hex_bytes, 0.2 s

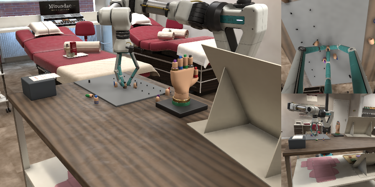R -78 396 1271, 0 100 0, -100 0 6, 12, tips 0 -14 198, 10 6 198, -10 6 198. Base. Camera 1285, -1 33 94, 100 2 0

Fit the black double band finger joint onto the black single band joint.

7FE8067B1800800800FFF800800800800800800800800800800800800
